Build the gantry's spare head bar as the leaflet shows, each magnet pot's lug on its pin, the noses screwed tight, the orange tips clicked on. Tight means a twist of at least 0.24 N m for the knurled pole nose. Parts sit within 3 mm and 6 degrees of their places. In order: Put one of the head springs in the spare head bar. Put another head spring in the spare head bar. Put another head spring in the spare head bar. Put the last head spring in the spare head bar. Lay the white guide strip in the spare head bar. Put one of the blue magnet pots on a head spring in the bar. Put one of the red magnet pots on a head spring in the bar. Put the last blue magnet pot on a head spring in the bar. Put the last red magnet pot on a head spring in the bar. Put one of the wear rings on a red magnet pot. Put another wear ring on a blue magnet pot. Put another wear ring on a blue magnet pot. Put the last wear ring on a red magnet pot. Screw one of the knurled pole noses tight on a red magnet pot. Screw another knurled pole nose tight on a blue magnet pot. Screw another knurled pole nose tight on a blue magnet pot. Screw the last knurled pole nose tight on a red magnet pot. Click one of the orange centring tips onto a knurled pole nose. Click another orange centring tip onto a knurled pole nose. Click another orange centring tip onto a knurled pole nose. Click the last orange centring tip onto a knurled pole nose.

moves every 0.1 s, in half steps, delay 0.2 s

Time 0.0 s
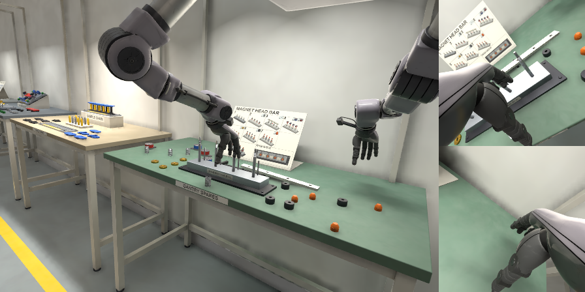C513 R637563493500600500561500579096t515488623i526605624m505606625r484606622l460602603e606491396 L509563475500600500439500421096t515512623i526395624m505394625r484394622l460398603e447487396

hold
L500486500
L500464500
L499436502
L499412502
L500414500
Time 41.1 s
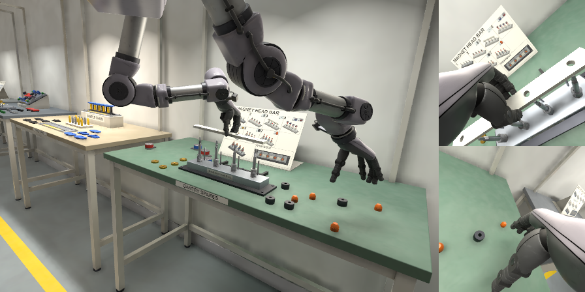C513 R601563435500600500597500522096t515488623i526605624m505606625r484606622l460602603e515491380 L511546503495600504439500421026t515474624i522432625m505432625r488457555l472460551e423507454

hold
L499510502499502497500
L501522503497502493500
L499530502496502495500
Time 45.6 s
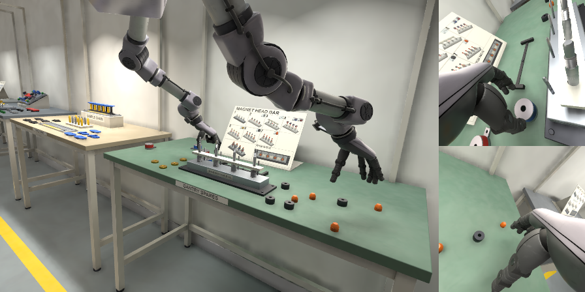C513 R601563435500600500597500522096t515488623i526605624m505606625r484606622l460602603e515491380 L488578552500600501400500500059t515490624i524416625m505416625r489460566l473462559e415478515

L501544498t500489500i499510500m500511500
L500524500t500495500m500507500
L500510500t501494499i500502499m500502499r500500499l500500499
Lt501492498m500500499r500500498l500500498
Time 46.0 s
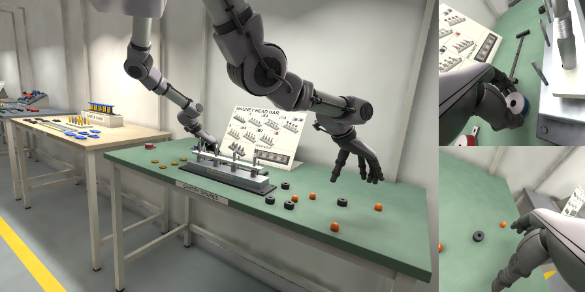C513 R601563435500600500597500522096t515488623i526605624m505606625r484606622l460602603e515491380 L489587551500600500400500500042t515482625i523425626m505425626r489460566l473462559e421485511

Lt501487498i500505499m500504499r500500497
Lm500506499r500500497l500500498
Lt501487498i499507499m500507499l500500498
L500498500498502499500t501486498r500499498
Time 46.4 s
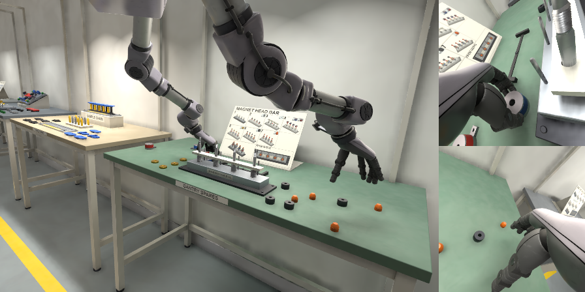C513 R601563435500600500597500522096t515488623i526605624m505606625r484606622l460602603e515491380 L488587551500600501400500500041t515481624i523425625m505425625r489460563l473462557e421485511

L504476498498506499500t502484497i499508499
L511448493500512500500t502483497m500507498l500499499
L536420476500526500500
L565404456500538500500t502481496i499510498m500509497r500500499
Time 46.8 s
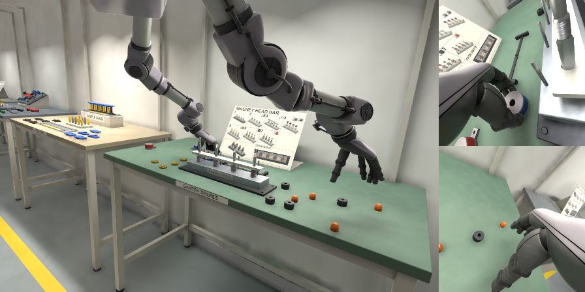C513 R601563435500600500597500522096t515488623i526605624m505606625r484606622l460602603e515491380 L489582550501600500400501504041t515481624i523425625m505425625r488459561l473462556e419482513

L589404435500544500500
L594414424499546502500t502479495i499511498m500510497r500500499l500500499
L584420411497546501500
L572418399498548499500t502477494i499512498m500511497r500500499l500500499
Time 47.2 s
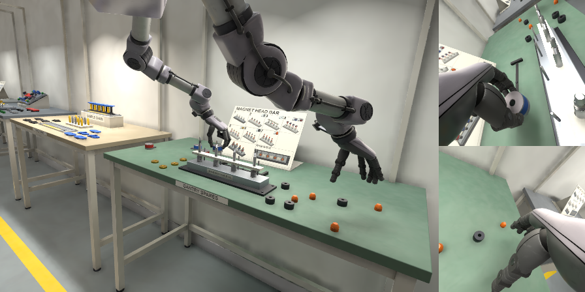C513 R601563435500600500597500522096t515488623i526605624m505606625r484606622l460602603e515491380 L505564539500600500405500533040t515481624i523425625m505425625r488459560l473461555e419476518

L547420390500546500500
L529422381500546500500t502475494i499513498m500512497r500500499l500500499
L513438376498544499500t502474493i499514497m500513496
L506458384498540499500
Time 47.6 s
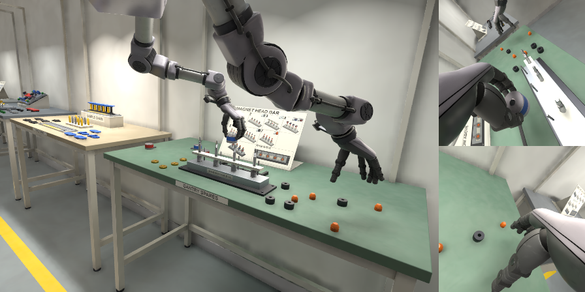C513 R601563435500600500597500522096t515488623i526605624m505606625r484606622l460602603e515491380 L516548517500600501421499562040t515480624i523425625m505425625r488459559l473461554e422478518

L504492418497530501500t503472492i499515497m500514495r500499499
L502518454497520501500t504471492l500499499
L501522487497510501500t504470491m500515495r500499499
L500508496t504469490i499516496r500500499
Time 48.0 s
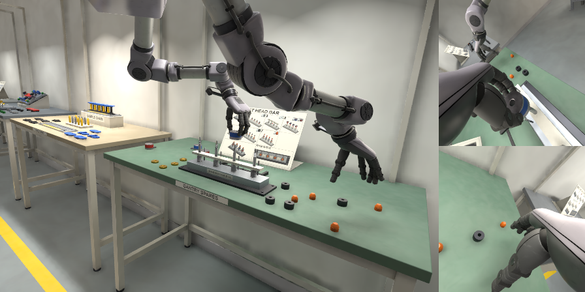C513 R601563435500600500598500522096t515488623i526605624m505606625r484606622l460602603e515491380 L517545499500600500437500578039t514480624i523425625m505425625r488458558l473461553e424488509

Lt504468490i499517496m500516495l500500499
Lt504467489r500500499
L500500500
L502506501t504465488i499518496m500518494r500499499
L502514501
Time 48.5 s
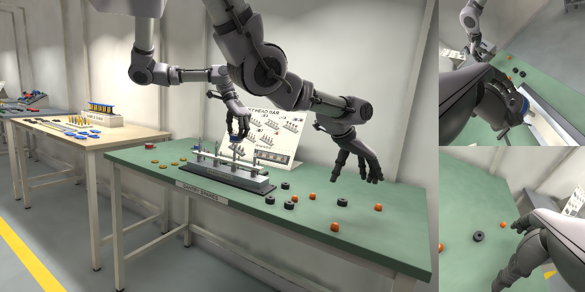C513 R601563435500600500597500522096t515488623i526605624m505606625r484606622l460602603e515491380 L517546499500600499438500579039t514480624i523425625m505425625r488458557l472460552e425490507

L502522501
L500532500
L500552500
L500566500
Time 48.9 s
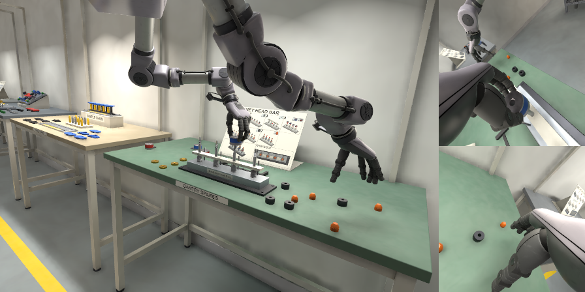C513 R601563435500600500597500522096t515488623i526605624m505606625r484606622l460602603e515491380 L517550499500600499438500579039t514479624i523425625m505425625r488457556l472460552e426492504

L500560500
L500536500503500499500
L500516500
hold
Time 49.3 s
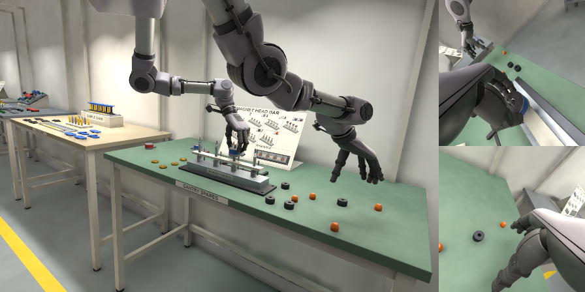C513 R601563435500600500598500522096t515488623i526605624m505606625r484606622l460602603e515491380 L517562499500600499438501579039t514480624i523425625m505425625r488457556l472460552e429498497

hold
hold
L500504500
L502510501t503473492i499514497m500514496
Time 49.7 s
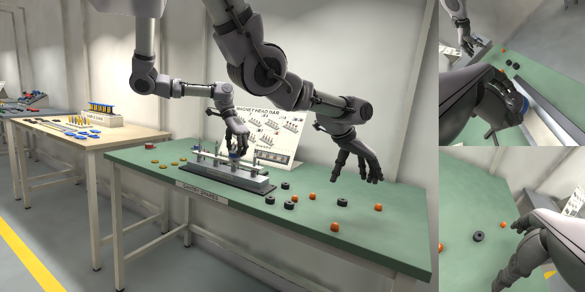C513 R601563435500600500597500522096t515488623i526605624m505606625r484606622l460602603e515491380 L517563499500600500438500579039t514480624i523425625m505425625r488457556l472460552e429498496

L502512501t501490498i500505499m500505499
L502510501t500501500i500499500m500499500
hold
L500502500i500499500m500499500
